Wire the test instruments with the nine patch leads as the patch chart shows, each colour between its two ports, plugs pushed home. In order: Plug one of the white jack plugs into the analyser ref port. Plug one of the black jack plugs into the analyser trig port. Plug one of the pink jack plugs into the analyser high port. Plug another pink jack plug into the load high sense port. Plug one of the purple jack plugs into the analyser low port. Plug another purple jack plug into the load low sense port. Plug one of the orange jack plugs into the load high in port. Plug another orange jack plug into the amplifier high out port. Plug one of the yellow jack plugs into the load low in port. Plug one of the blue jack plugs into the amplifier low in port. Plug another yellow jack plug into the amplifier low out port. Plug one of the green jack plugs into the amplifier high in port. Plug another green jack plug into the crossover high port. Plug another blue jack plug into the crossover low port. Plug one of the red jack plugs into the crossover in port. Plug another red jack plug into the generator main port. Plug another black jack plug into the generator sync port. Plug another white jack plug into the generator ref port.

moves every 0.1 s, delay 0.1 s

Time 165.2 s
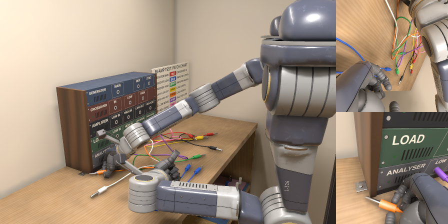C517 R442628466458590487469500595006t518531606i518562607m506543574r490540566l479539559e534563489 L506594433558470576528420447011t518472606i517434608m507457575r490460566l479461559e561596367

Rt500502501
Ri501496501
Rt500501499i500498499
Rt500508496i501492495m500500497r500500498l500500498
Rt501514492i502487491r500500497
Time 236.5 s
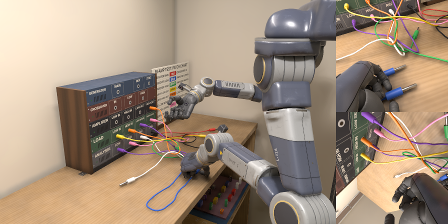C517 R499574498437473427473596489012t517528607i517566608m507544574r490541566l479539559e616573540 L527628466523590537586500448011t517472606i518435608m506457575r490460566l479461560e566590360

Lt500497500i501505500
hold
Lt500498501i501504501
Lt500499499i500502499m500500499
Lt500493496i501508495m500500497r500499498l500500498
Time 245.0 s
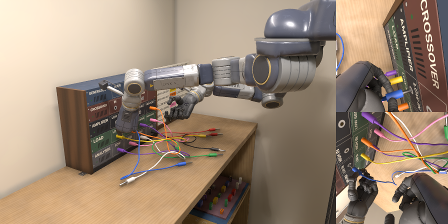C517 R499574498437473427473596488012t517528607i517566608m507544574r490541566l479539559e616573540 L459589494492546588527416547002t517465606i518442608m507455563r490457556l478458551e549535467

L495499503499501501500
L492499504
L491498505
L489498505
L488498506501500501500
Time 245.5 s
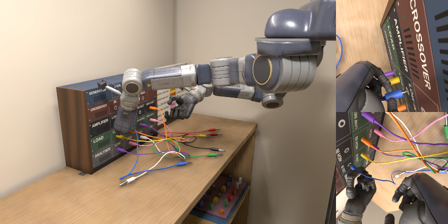C517 R499574498437473427473595489012t517528607i517566608m507544574r490541566l479539559e616573540 L457589495493547588527416547001t516465605i518442608m507455563r490457556l478458551e547535466

L488499506
L490498505
L493498503
hold
hold
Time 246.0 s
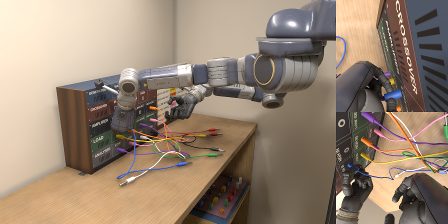C517 R499574498437473427473595489012t517528607i517566608m507544574r490541566l479539559e616573540 L454589497492547588527416547001t515465605i518442608m507455563r490457556l478458551e544535466

hold
hold
hold
R507500504 L496498501
R516500510 L498498500t505484492i504517490
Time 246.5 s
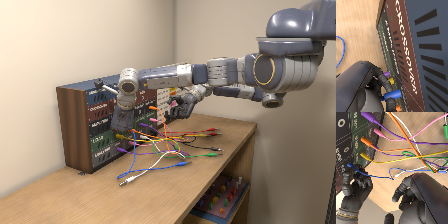C517 R499574498437473427473595489012t517528607i517566608m507544574r490541566l479539559e616573540 L454589497492547588527416547001t515465605i518442608m507455563r490457556l478458551e544535466

R524500516 L499498500t504489495i503512493m500501502r500501502l500501501
R530499520e529501496 Lt503499499i501501497m500502507r500502506l501502505
R534499522e531500495 Lt502506502i498494499m500501507r500502509l501502506
R535500522e529500492 L497497498t501507503i493493499m500500506l501502507
R533500521e526500491 L499493488t501508503i496493500m500500506r500501504
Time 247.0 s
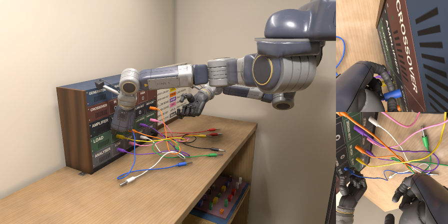C517 R511574507437473427473596489012t517528607i517566608m507544574r490541566l479539559e630574538 L454589497492547588528416547001t517465605i522440608m507457567r490459559l478460554e545535466

R531499519 L501487479500502501500t500503500i499497500r500500502
R525498514 L506484480501508504500l500500501e500493501
R517499509 L509485486502513507500i500501500r500500501e500494501
R509500504 L510486490502515508500
L509487492502516509500t500499500
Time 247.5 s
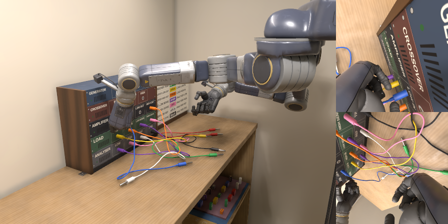C517 R528574518437473427473596489012t517528607i517566608m507544574r490541566l479539559e642574533 L456583490499545589538418542012t518472607i517434607m507457574r490460566l479461559e545533466

R500499499 L509487492502516509500
L510487492501516508500
L510487492502516508500
L510488494502516509500
L511493499502516509500
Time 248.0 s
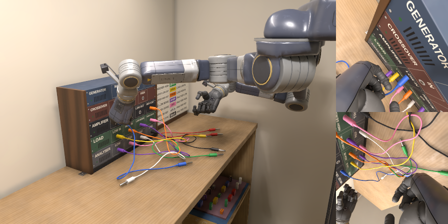C517 R529574518437473427473596488012t517528607i517566608m507544574r490541566l479539559e642574533 L462575486519544588561425524011t518472607i517434607m507457574r490460566l479461559e545533466

L512498503502516508500
L513502507502516508500e502503500
L513504509502516508500
L513504510502515508500
L513504510502515509500
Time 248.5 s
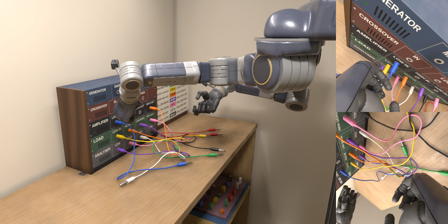C517 R529574518437473427473596488012t517528607i517566608m507544574r490541566l479539559e642574533 L469575489538546581577436500011t518472607i517434607m507457574r490460566l479461559e546535466

L513504510502516509500
L513505510502516508500
L513505510502515508500
L514504510502515509500
L514504510502516509500
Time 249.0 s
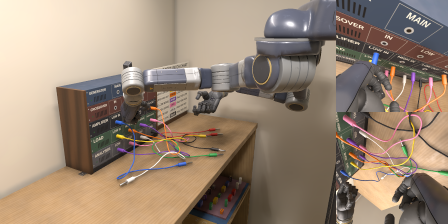C517 R529574518437473427473596488012t517528607i517566608m507544574r490541566l479539559e642574533 L476578494551550570582448477011t518472607i517434607m507457574r490460566l479461559e548540465

L513504511502516508500
L513504511502515508500e501504499
L514504510502515508500e502502500
L514504510502516508500
L514504510502516509500
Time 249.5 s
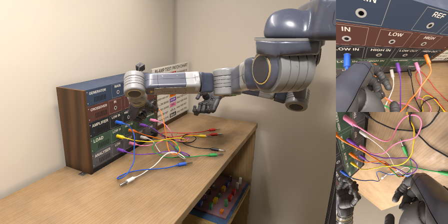C517 R528574518437473427473596488012t517528607i517566608m507544574r490541566l479539559e642574533 L485581501562558553578465448011t518472607i517434607m507457574r490460566l479461559e549544465

L514504510502515509500
L514504511502515508500
L514504511502516508500
L515504510502516509500
L515504510502515509500
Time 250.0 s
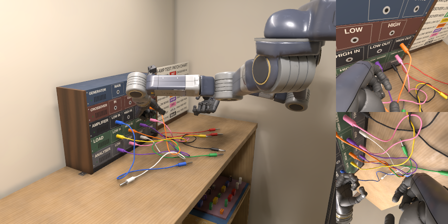C517 R529574518437473427473596488012t517528607i517566608m507544574r490541566l479539559e642574533 L493584507565567535563479425011t518472607i517434607m507457574r490460566l479461559e551547464

L514503511502515508500
L515503511502516508500
L515504510502516509500e502501500
L515504510502515508500
L515504510502515508500
